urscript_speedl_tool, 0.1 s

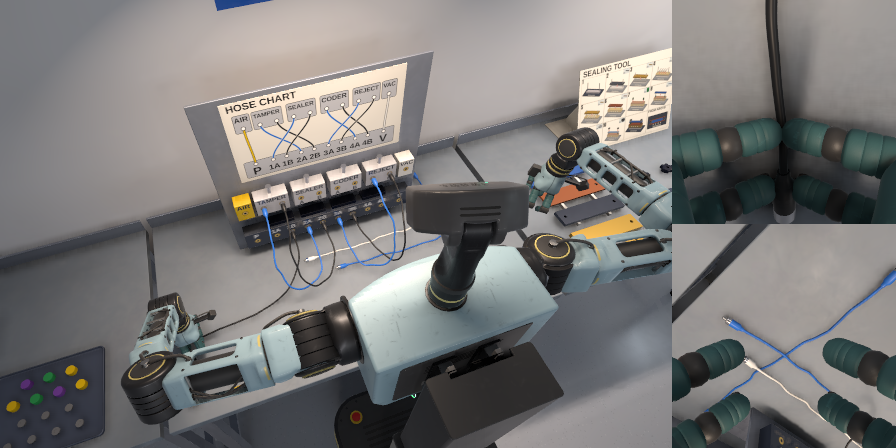R 504 893 736, -14 99 5, -36 0 -93, 40, tips 19 -28 112, 19 28 113, -19 28 112, -19 -28 113. L -435 1124 437, 2 100 1, 40 0 -92, 0, tips 19 6 108, 19 -9 108, -19 -12 107, -19 12 107. Base. Camera 1115, -3 80 60, 100 4 0

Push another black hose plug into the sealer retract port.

speedl(in_tool([0.000, 0.000, 0.000, 0.00, 0.00, 0.00]), a=5) # right
rq_move(162) # right
set_thumb([0.000, 0.000, 0.000]) # right
set_index([0.000, 0.000, 0.000]) # right
set_middle([0.000, 0.000, 0.000]) # right
set_ring([0.000, 0.000, 0.000]) # right
speedl(in_tool([0.005, -0.001, -0.113, 0.00, 0.00, 0.00]), a=5) # left
rq_move(255) # left
set_thumb([0.000, 0.000, 0.000]) # left
set_index([0.000, 0.000, 0.000]) # left
set_middle([0.000, 0.000, 0.000]) # left
set_ring([0.000, 0.000, 0.000]) # left
set_base([0.000, 0.000, 0.00])
